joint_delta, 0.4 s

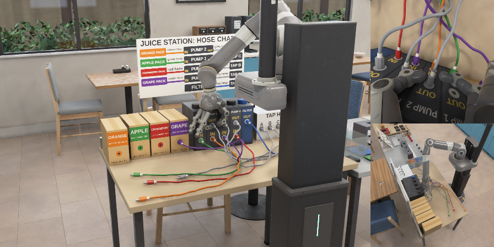R joints 25 72 48 105 -102 62 -47, 570 86 924, 5 -15 -99, -23 96 -15, 27, tips 0 -26 158, 30 121 160, 0 24 160, -30 122 159. Torso joints 980. Base. Camera -1181 764 1508, 92 -28 -29, -30 -96 -2

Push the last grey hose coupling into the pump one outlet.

R501500500500500499500500t500500500i500504497m500500500r500503498 B500500500
